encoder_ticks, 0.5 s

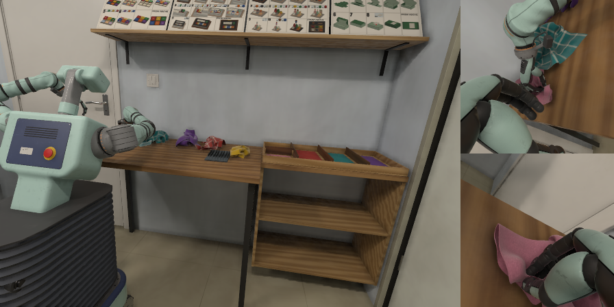R joints 111 17 -54 49 99 -77 15, 689 126 812, 0 0 -100, 51 86 0, 1, tips 13 36 102, 17 48 105, 4 50 104. L joints 124 107 -65 119 142 -86 33, 488 263 983, 0 0 -100, -77 63 0, 44, tips 13 -11 104, 17 -67 105, 4 -68 105. Torso joints 56. Base. Camera -648 -791 1158, 95 14 -27, 16 -99 6
3312,2241,1435,2606,3177,1170,2214,1,13,36,102,17,48,105,4,50,104,3462,3264,1311,3407,3662,1064,2428,44,13,-11,104,17,-67,105,4,-68,105,56,0,0,2048

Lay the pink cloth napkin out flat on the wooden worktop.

3331,2246,1443,2609,3191,1144,2230,0,15,49,97,17,37,100,4,44,102,3463,3265,1311,3408,3662,1063,2429,44,13,-11,104,17,-67,105,4,-68,105,56,0,0,2048
